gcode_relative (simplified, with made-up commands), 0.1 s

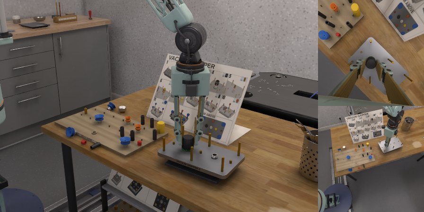R 885 369 96, 0 0 -100, 76 65 0, 40. Base. Camera 1532 -524 650, -61 70 -37, 75 66 0

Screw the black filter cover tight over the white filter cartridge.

G91 G1 X0.0 Y0.0 Z0.0 A0.0 B0.2 C-8.8 S28.3
